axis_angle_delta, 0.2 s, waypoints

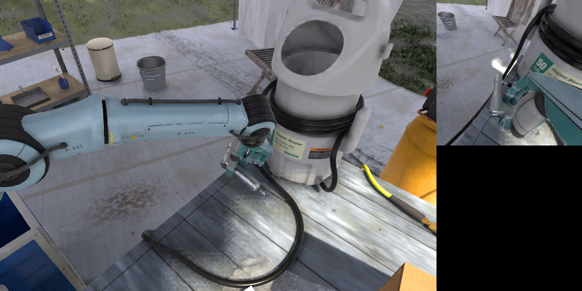R 516 756 97, -20 -28 -94, -13 96 -26, 38, tips 18 26 148, 29 81 150, 8 83 150, -12 52 67, -27 50 60. Camera 868 299 697, -50 54 -67, 74 68 0

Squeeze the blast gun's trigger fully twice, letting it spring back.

position: 0.0 0.0 0.0; rotation: 0.82 -0.32 -0.47 0.3; gripper: 2.5; thumb: 0.2 0.9 -0.2; index: -0.1 -0.7 -0.2; middle: 0.0 -0.5 -0.2; ring: 0.0 -0.1 0.0; little: 0.1 -0.1 0.1
